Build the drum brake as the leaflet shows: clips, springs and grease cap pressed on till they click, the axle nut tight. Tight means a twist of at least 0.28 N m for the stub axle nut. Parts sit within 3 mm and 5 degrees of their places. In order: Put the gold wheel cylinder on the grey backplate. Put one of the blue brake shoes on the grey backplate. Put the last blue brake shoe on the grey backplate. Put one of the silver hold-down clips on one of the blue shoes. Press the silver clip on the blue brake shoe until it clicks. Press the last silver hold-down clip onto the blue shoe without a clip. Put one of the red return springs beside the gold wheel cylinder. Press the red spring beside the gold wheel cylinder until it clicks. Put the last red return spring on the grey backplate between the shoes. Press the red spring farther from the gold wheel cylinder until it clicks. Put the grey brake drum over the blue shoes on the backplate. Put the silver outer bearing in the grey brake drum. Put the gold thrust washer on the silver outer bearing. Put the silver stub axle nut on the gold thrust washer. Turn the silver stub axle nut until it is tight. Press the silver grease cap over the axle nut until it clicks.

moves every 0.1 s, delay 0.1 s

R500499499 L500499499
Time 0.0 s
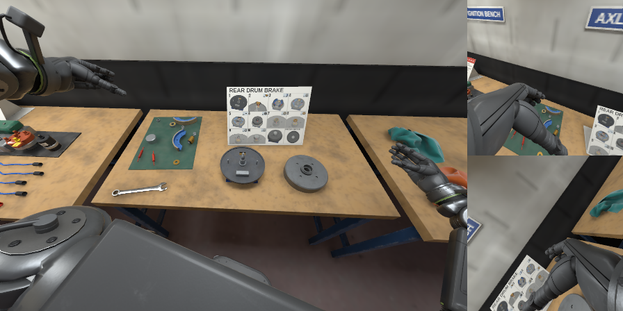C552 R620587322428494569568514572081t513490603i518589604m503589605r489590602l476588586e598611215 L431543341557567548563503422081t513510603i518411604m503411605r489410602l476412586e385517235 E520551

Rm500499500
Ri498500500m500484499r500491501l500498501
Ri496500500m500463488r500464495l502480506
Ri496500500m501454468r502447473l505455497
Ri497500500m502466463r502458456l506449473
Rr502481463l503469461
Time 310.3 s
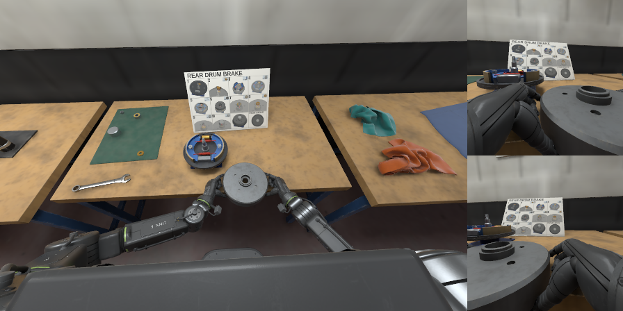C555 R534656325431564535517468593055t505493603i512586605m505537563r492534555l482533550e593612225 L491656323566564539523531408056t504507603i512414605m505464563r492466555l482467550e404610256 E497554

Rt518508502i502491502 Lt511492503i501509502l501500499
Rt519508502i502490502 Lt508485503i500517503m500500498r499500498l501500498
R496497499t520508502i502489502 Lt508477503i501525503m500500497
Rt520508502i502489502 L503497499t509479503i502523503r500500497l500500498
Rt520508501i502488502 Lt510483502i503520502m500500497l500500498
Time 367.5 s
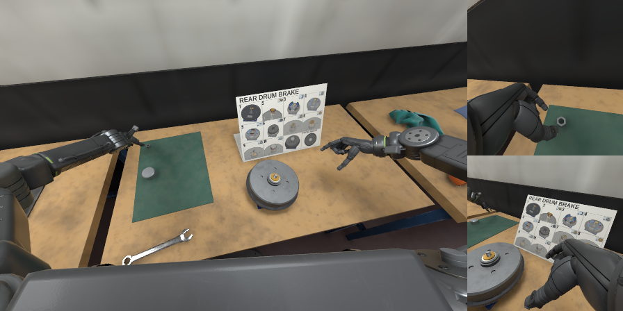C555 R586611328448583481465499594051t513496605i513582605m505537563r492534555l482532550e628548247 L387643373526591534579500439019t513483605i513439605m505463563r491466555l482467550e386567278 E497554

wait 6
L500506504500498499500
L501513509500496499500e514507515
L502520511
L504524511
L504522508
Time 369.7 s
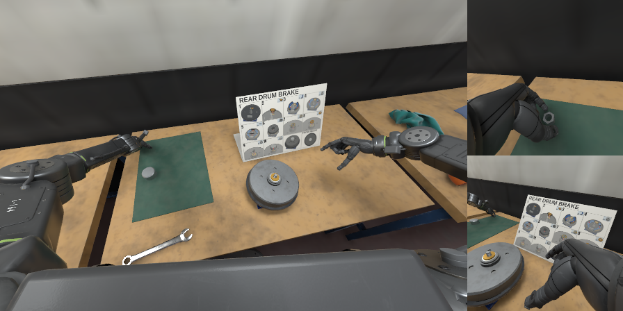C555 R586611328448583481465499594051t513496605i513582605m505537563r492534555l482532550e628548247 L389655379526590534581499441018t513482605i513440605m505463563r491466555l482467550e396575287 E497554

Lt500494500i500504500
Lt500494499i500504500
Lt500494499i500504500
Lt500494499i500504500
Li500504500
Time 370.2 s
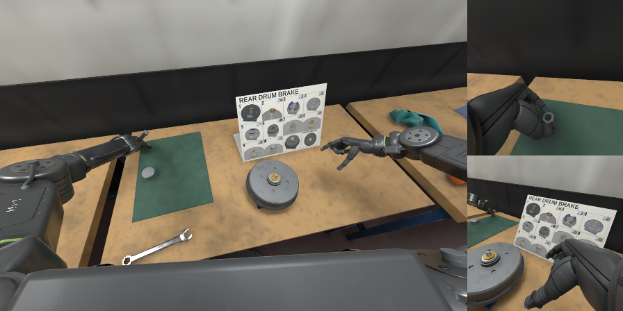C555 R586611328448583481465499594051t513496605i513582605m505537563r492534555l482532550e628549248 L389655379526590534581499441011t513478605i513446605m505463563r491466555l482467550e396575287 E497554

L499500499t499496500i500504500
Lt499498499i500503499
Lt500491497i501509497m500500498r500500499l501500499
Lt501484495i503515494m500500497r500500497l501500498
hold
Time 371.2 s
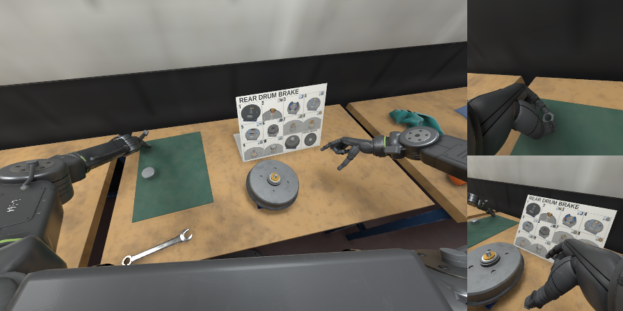C555 R586611328448583481465499594051t513496605i513582605m505537563r492534555l482532550e628548247 L389655379525590534581500441007t513475604i513448605m505463557r491466551l483467546e396575286 E497554

hold
hold
Lm500499498r500499499l500499499
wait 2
L500489499
L500476499r500499499l500499499
L500461499
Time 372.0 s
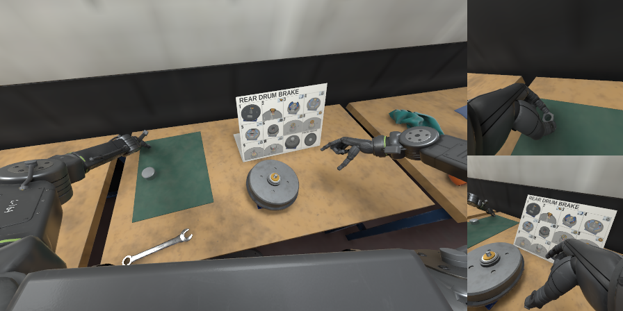C555 R586611328448583481465500594051t513496605i513582605m505537563r492534555l482532550e628548247 L389654379525590534581500441008t513475604i513448605m506462553r492466549l482466544e396575286 E497554

L500452499500500500500e482471492
L500453499t501492498i501508498r500499499
L500462499t501490497i502510497
L500476499t501488497i502512497m500500499
L500487499t501490497i502510497
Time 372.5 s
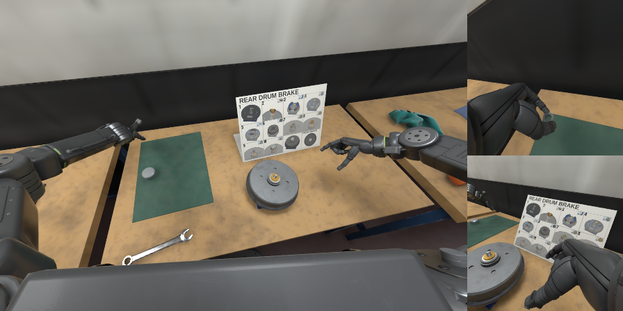C555 R586612328448583481465499594051t513496605i513582605m505537563r492534555l482532550e628549247 L389638379525590535581500442008t513475604i513448605m506462553r492464547l482465543e389566283 E497554

Lt501494499i501506499
Li501506498
Lm500500501
hold
L505499500500501500500
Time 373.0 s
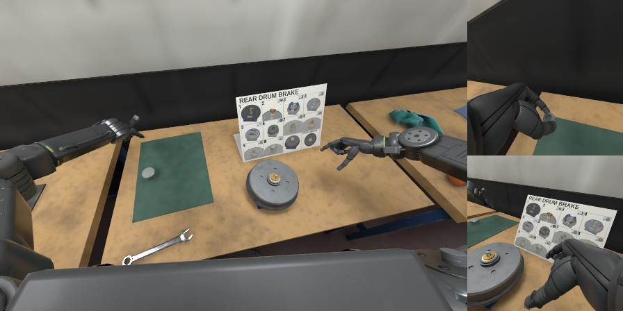C555 R586612328448583481465499594051t513496605i513582605m505537563r492534555l482532550e628549247 L389635379525590534581500442008t513475604i514448605m506462553r492464547l482465543e388564282 E497554

L528498505500504500500
L572496513500511500500e517500519
L626491516500520500500e531498534
L676483510500529500500e546495545
L715473490500537500500e560491551
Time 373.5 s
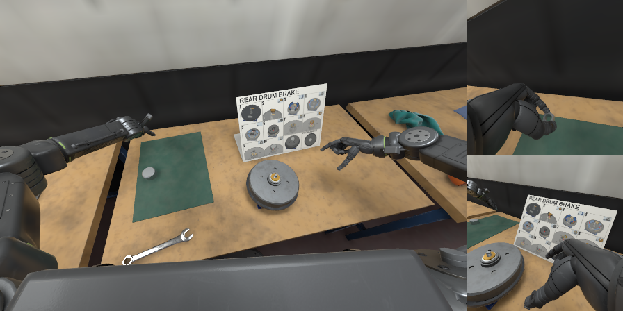C555 R586612328448583481465500594051t513496605i513582605m505537563r492534555l482532550e629549247 L408634382528591532575500434008t514475604i514448605m506462553r492464547l482465543e393564287 E497554

L735465459500543500500t501491498i501508498e573486552
L734458424500546499500t501490497i501510497e582482548
L714457392500547499500t501488496i501512496m500500499e586477540
L680461371500546499500t502487496i502514495e582477529
L639468367500542499500t501485495i502515494e574480519
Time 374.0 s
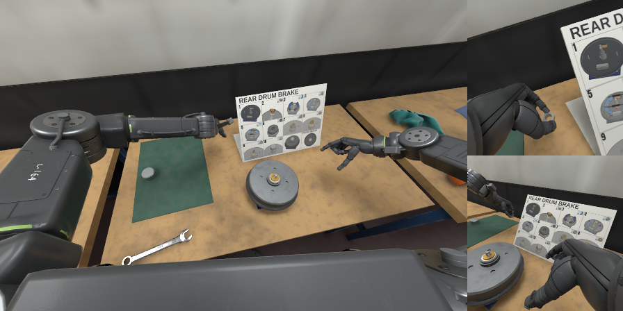C555 R586612328448583481465500594051t513496605i513582605m505537563r492534555l482532550e628548247 L498621364541591512527500404007t514475604i513448605m506462553r492464547l482465543e420558306 E497554

L596477383499534499500i503516494e560483511
L558486414499524499500e542490505
L528492450t501484495
hold
L502499492499503500500t501487496i501513496
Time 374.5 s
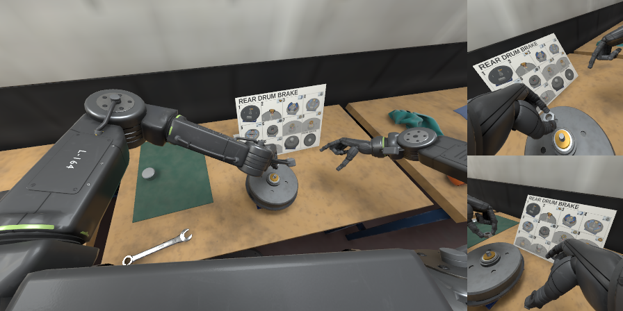C555 R586613328448583481465499594051t513496605i513582605m505537563r492534555l482532550e627549248 L537613322542591494484501401007t514475604i514448605m506462553r492464547l482465543e442553311 E497554

Lt500493498i500508498
Lt500494498i500506498
hold
L499504498m500500501
L499514498
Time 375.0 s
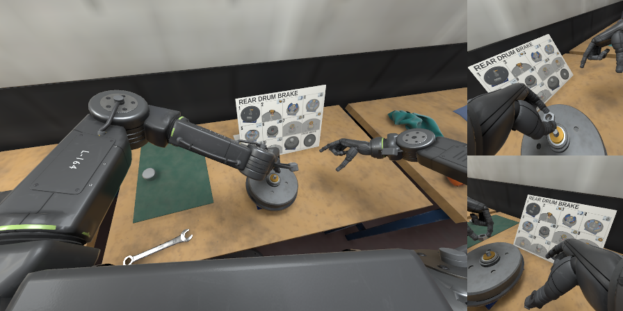C555 R586613328448583481465499594051t513496605i513582605m505537563r492534555l482532550e628549248 L538614320542591492482500402008t514475604i513448605m506462552r492464547l482465543e443553311 E497554

L499523498
L499527499500500499500
L498524499
L498515499e502508499
Le501501500
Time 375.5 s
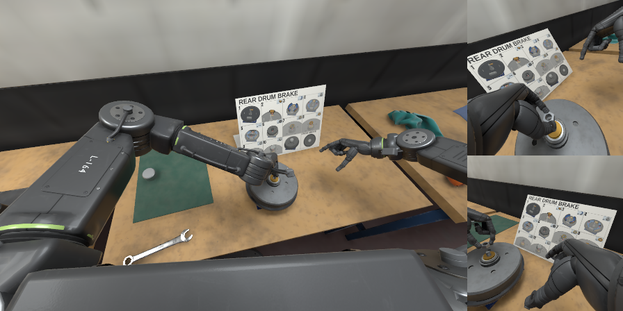C555 R586613328448583481465499594051t513496605i513582605m505537563r492534555l482532550e628549248 L538622320542590492482499402008t514475604i513448605m506462553r492464547l482465543e444560311 E497554

L499502498
hold
hold
hold
L499499499
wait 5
L498499499
hold
hold
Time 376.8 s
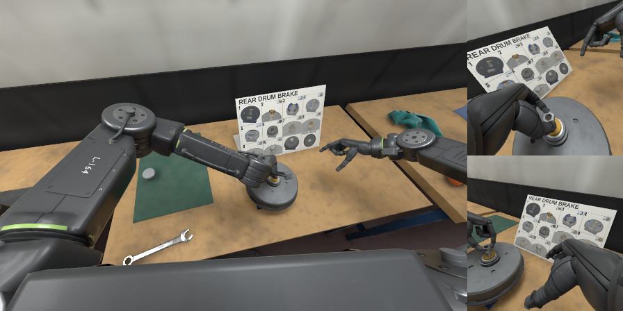C555 R586613328448583481465499594051t513496605i513582605m505537563r492534555l482532550e628549248 L538624320542590492482500402008t514475604i513448605m506462553r492464547l482465543e444560311 E497554

hold
L500504498501500501500
L501508498503500501500
L501510498
L500509498
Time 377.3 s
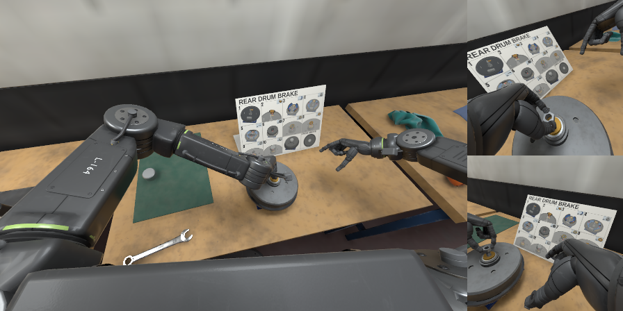C555 R586613328448583481465499594051t513496605i513582605m505537563r492534555l482532550e628549248 L538625320541591493482501402008t514475604i513448605m506462553r492464547l482465543e444561311 E497554

L499508499
L499507499
L499505499
hold
Li501507498
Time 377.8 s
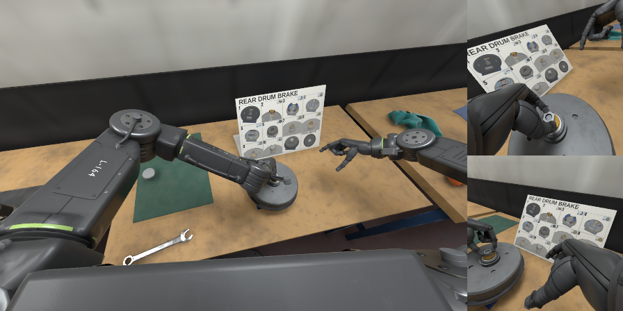C555 R586613328448583481465499594051t513496605i513582605m505537563r492534555l482532550e628549248 L538628320541591494482502402008t514475604i513448605m506462553r492464547l482465543e445564310 E497554

Lt500491498i501509498
Lt500489497i502511497
Lt500487497i502512496
L499501499500504500500t501485495i503515494m500500499
L499501500500512500500t501484495
L499501500500519500500i502515494e493487502
L499501500500523500500t500484495
L500500501500525500500
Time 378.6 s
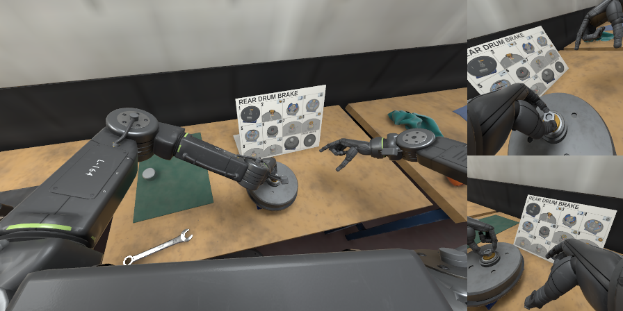C555 R586613328448583481465499594051t513496605i513582605m505537563r492534555l482532550e628549248 L539628320541591490472502404007t515475604i514449605m506462552r492464547l482465543e444562310 E497554

L499500501500526500500
L499500500500526500500
L499501500500526500500
L500501500500526500500
L500500500500526500500
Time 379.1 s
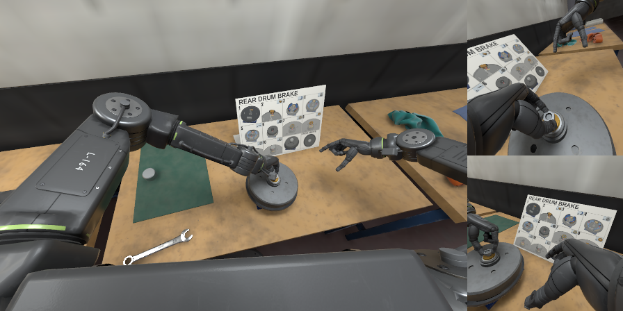C555 R586613328448583481465499594051t513496605i513582605m505537563r492534555l482532550e628549248 L539629320534591477440502420007t515474604i513448605m506462552r492464547l482465543e443554311 E497554

L500500500500526500500
L500500500500526500500t498485495i503516494
L500500500500522500500
hold
hold
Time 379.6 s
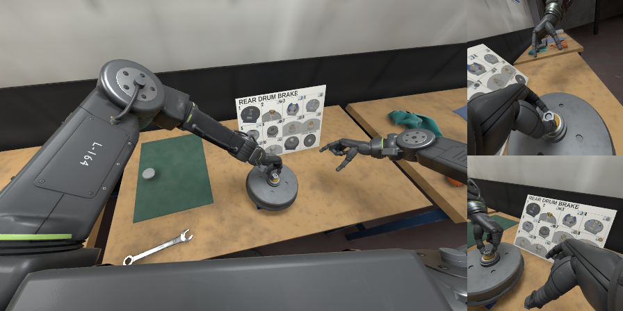C555 R586613328448583481465499594051t513496605i513582605m505537563r492534555l482532550e628549248 L539629320524591466416502446007t514474604i513448605m506462552r492464547l482465543e456539310 E497554

L498500499
L498500499500501500500
hold
hold
Ri500501500
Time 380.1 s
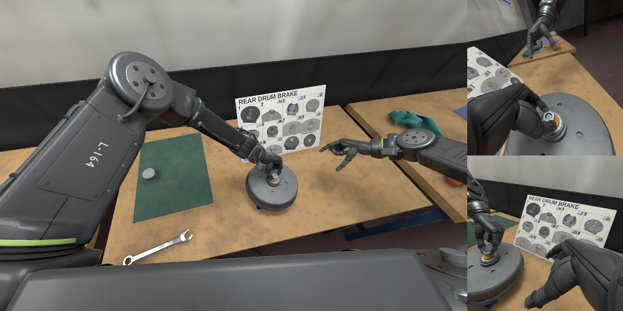C555 R586613328448583481465499594051t513496605i513582605m505537563r492534555l482532550e628549248 L539629320522591464413502450007t514474604i514448605m506462552r492464547l482465543e459537309 E497554

Rt514508501i501507498m500500504r500500501
Rt539530496i503516494m499509527r499499513l500500505
Rt548553481i507528484m498545542r497521540l498506523
Rt531568466i508527482m499583523r494564539l490535537
Rt498563462m500580494r494582514l483561521
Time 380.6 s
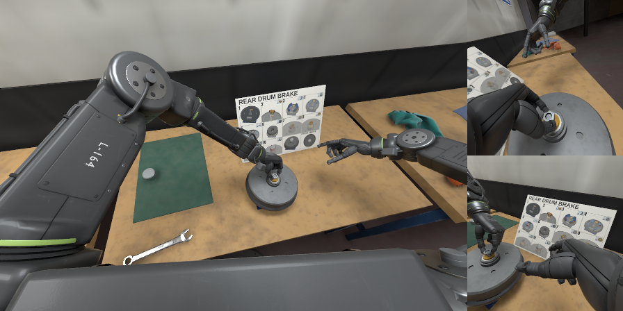C555 R586613328448583481465499594037t559534595i517605595m504562602r490541586l483535566e627549248 L538629320522591464413502450007t514474604i514448605m506462552r492464547l482465543e459537309 E497554

Rm500547479r496566485l486562497
Rt487517490i501505495m500509493r500524488l495534488
Rt493503500i498495505m500494505r500505495l500508495
Rt496490507i493469520m499460517r501480512l501496503
Rt490478510i492441523m500426499r503443510l506466511
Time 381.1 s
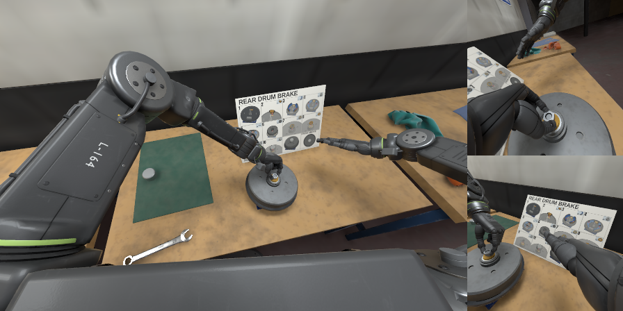C555 R586613328448583481465499594020t549584566i520614588m504619594r486615588l466597577e627549248 L538629320522591464413502450007t514474604i514448605m506462552r492464547l482465543e459537309 E497554

Rt482468506i496437513m501427471r505423482l513440493
Rt473463496i500453501m502456458r505442460l513445471
Ri501477497r502476461l516474464
Rt489485496r501496481
Rt496496498i500496499r500500493l500500493
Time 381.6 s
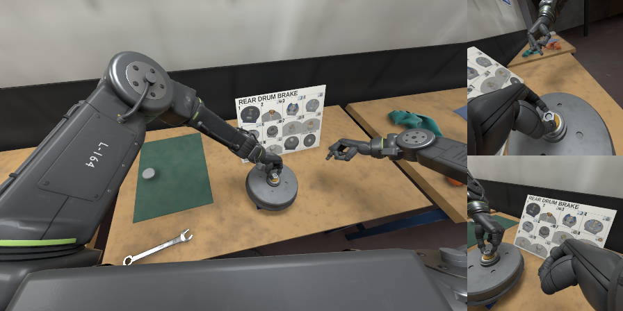C555 R586613328448583481465499594000t521540569i514544606m505537564r491534560l481533554e627549248 L538629320522591464413502450007t514474604i514448605m506462552r492464547l482465543e459537309 E497554

Rt499499499m500500499l500500498 Lt500489497i502512496
Rt499499499l500500499 Lt500496499i501504499
Lt500501500i500499500
Rt499499500 Lt500501500
Rt499500500 Lt500502500i500499500
Rt499500500 Lt500503500i500499500
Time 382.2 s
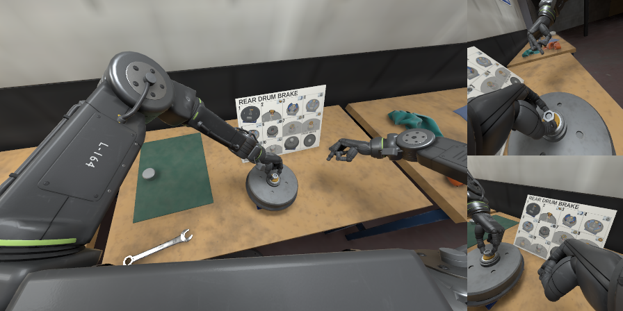C555 R586613328448583481465499594000t518537568i514541605m505537563r491534556l481532550e628549248 L538629320522591464413502450010t514476604i514446605m506462552r492464547l482465543e459537309 E497554

Lt500506500i500495500m500500502r500501501l500500501
Lt499511500i499488500m500501505r500501504l501502502
Lt499515500i499484500r500501503l500502504
Lt499518500i499482500m500500505r500501506l500501503
Lt499517500i499483500m500500505r500501504l500500502
Li500489500r500500504l501500501
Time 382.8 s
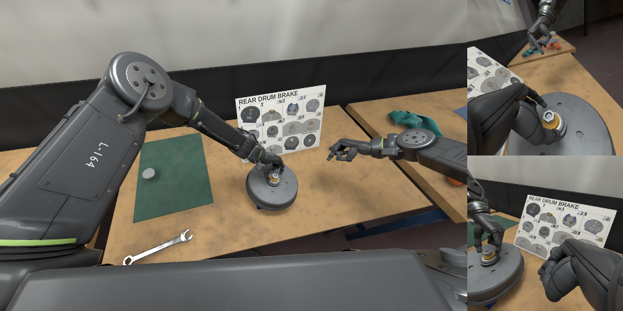C555 R586613328448583481465499594000t518537568i514541605m505537563r491534556l481532550e628549248 L538629320522591464413502450034t513492604i513428605m506463558r492466552l482467546e459537309 E497554

Lm500500503r500500502l500500501
Lt500502500l500500501
Ll500500501
Ll500500501
L499498499l500500501
L499489499500497499500l500500502
L497480499500494498500
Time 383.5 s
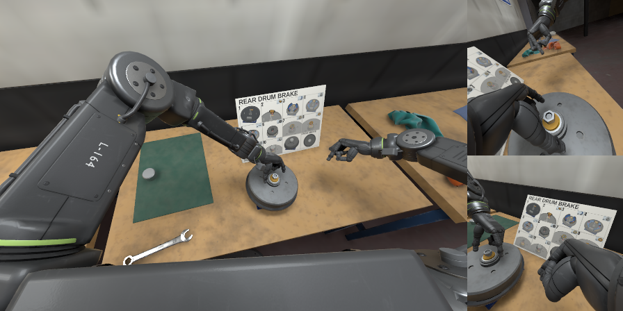C555 R586613328448583481465499594000t518537568i514541605m505537563r491534556l481532550e628549248 L538628320522591464413502450051t512504604i513417605m506463562r492466556l482467549e459537309 E497554

L489473499500491497500
R497499499501499500500 L477473499499489496500
R489500498504496499500 L458482500499489496500
R480501498508492498500 L441492502499490496500e426512496
R472502498511488497500 L430500503499490496500e422513489
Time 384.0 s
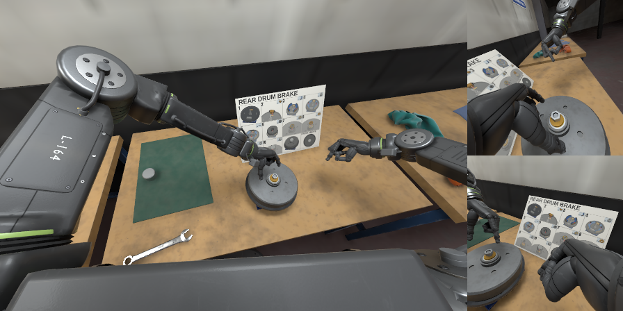C555 R584614328448584481463497593000t518537568i514541605m505537563r491534556l481532550e627550248 L530620321530590468421505439051t512504604i513417605m506463562r492466556l482467550e444535310 E497554

R468503497513486496500 L425503502499490496500e424512482
R468503497513485496500 L425504502499488496500e422516474
R468503497514485496500 L426503501498485495500
R467503497514485497500 L427503501498479493500
R467503497514485497500 L427503500498475491500
